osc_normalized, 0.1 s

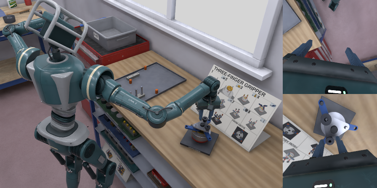R 259 -699 135, -1 0 -100, -52 85 0, 38. L 331 248 273, 0 0 -100, -42 91 0, 110. Base. Camera -762 -862 1023, 71 37 -60, 45 -89 -1

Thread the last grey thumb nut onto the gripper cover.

[0.000, 0.000, 0.029, 0.000, 0.000, 0.000, 0.30, 0.000, 0.000, 0.000, 0.000, 0.000, 0.000, -1.00, 0.000, 0.000, 0.000]
